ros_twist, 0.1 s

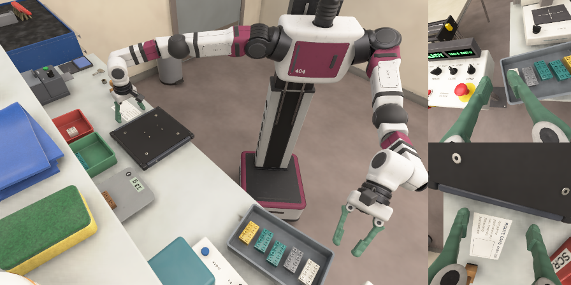R 178 -709 31, -1 -1 -100, 74 -67 0, 100. L 720 -14 146, 69 -43 -59, -53 -85 0, 28. Camera 968 -316 758, -67 -4 -74, -6 100 1

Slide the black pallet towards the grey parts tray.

right_twist: {linear: {x: 0.019, y: 0.018, z: -0.041}, angular: {x: 0.05, y: -0.08, z: 0.00}}
right_gripper: {position: 0.100}
left_twist: {linear: {x: 0.000, y: 0.000, z: 0.000}, angular: {x: 0.00, y: 0.00, z: 0.00}}
left_gripper: {position: 0.028}
